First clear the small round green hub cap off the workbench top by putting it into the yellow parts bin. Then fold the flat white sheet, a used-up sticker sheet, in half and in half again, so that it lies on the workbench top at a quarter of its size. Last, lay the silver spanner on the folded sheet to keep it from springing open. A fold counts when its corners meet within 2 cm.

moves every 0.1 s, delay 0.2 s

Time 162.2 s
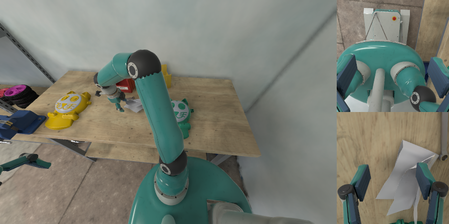C552 R431631368501598520501480598068e485541324 L426571252500600500509500600096e467532196

R508498503494495500500
hold
R501499500499500500503
R501499500500500500503
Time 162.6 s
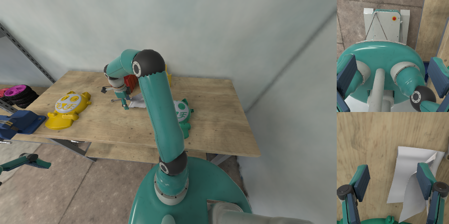C552 R436630370500600505490495599067e487542326 L426571252500600500509500600096e467532196

hold
R500499500
hold
hold
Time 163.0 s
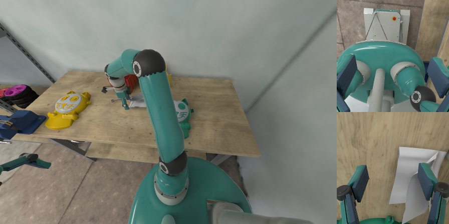C552 R436630371500600505490495599070e487542326 L426571252500600500509500600096e467532196

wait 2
R500500493500498500500
R500501486500495500500
R499502478500492500500
R498503471500490500500
